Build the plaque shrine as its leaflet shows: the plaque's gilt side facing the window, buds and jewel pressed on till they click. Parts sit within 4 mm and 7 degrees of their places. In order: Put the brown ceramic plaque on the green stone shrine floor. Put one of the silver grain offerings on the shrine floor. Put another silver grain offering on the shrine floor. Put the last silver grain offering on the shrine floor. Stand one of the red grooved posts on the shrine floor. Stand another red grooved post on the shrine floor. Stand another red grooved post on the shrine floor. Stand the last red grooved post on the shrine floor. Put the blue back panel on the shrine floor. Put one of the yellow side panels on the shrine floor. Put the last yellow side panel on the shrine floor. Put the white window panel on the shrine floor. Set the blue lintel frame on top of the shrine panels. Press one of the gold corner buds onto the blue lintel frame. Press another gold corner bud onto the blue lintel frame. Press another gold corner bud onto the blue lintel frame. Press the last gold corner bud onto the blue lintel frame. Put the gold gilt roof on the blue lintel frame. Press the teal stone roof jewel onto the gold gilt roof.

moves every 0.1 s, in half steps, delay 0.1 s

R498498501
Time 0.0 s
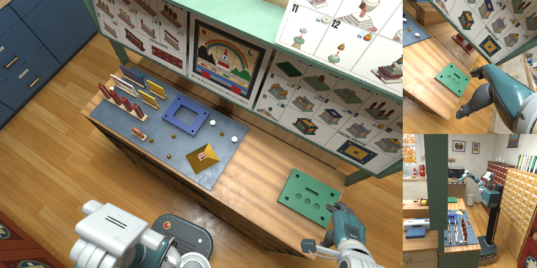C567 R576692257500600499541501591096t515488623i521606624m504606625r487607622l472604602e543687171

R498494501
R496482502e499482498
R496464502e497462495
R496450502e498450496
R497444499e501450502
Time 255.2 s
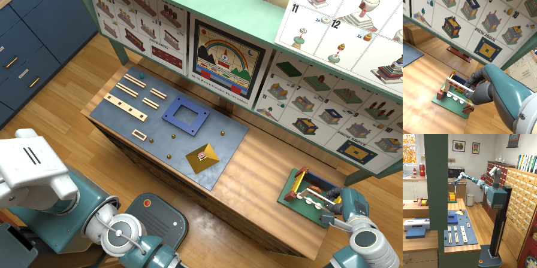C567 R583698276482597517548494588001t515537624i523554626m506553625r490543555l478542551e512674209

R496512502
R494514500500500500500
R496514499
R496514499
R497510500
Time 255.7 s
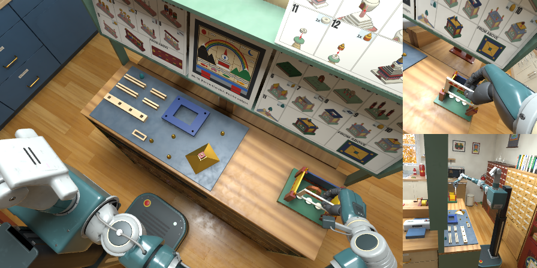C567 R583702277480596519546492589001t515537624i523554626m506552625r490543555l478542551e512674209

R497504500
hold
hold
R497500500
R500504500501498501500
R501506499
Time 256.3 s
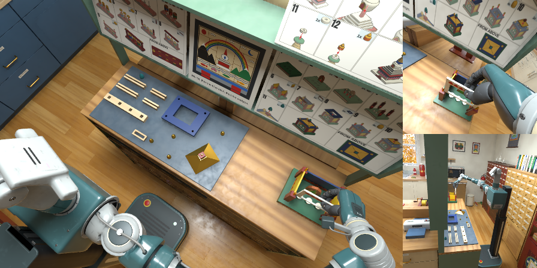C567 R583703277480596519546492589001t515537624i523554626m506552625r490543555l478542551e512674209

R499504499
R496504499
R496504499
R496502499
hold
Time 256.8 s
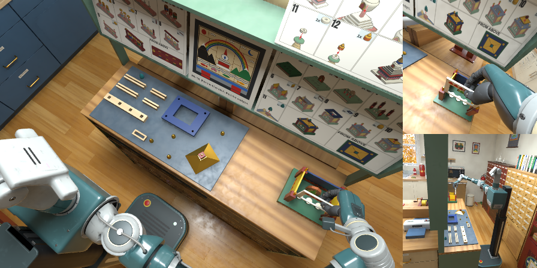C567 R583705276479596519545492589001t515537624i523554626m506552625r490543555l478542551e512674209

hold
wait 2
R497518500
R497538500
R496550499
R496552499
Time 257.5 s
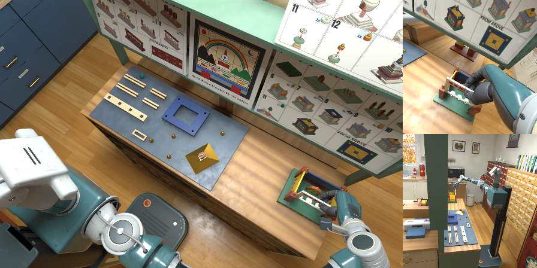C567 R583710276479596519545492589001t515537624i523554626m506552625r490543555l478542551e512674209

R496554499
R497552500
R497546500
R497540500
R496530499
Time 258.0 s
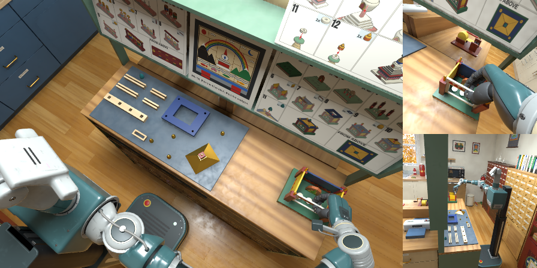C567 R583724276479596519545492589001t515537624i523554626m506552625r490543555l478542551e512675208

R496520499t499510496
R497512500
R497506500
R497502500
hold
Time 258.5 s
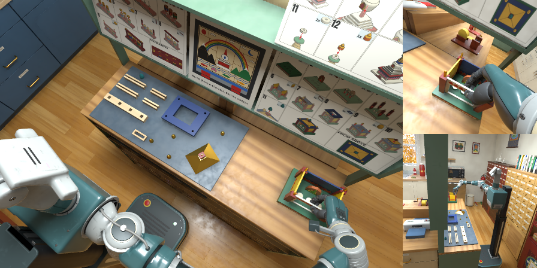C567 R583728276479596519545492589001t514538624i523555626m507553625r490543555l478542551e512676209

hold
Rt500505499i500498500m500497499
Rt500499500i500499500m500499500
Ri500501500m500501500
Rt500499500i500502500m500502500
Rt500499500i500503500m500503500
Rt500497500i500503500m500503500
Rt500491500i500510499m500510500r500498504l500499503
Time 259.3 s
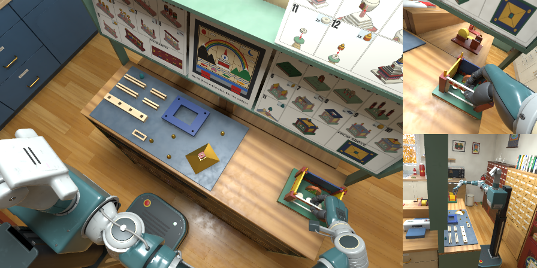C567 R583728276479596519545492589005t515536624i524556626m507555625r490543555l478542551e512676209

Rm500510500r500499503
Rt500495500r500498507l501498506
Rr500499504l500499503
Rm500502500
Rr500500502l500500502
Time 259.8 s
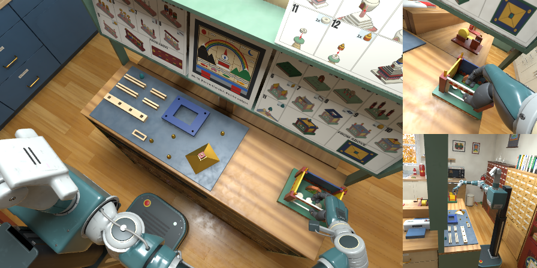C567 R583728276479596519545492589023t515528624i524566625m507565625r490541562l478540556e512676209

R496490499r500500502
R496478499t500499500r500500502
R494466500r500500502l500500502
R493458502r500500502
R486452506
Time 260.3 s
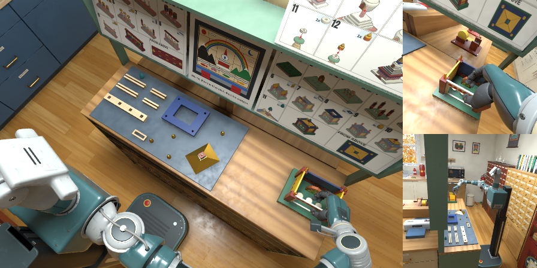C567 R583724276479596519545492589024t515527624i524566625m507567625r490540565l478540558e512675208

R475450512l501499501
R454458526499500499500
R431472539
R407492553497502497500
R390510562496504496500
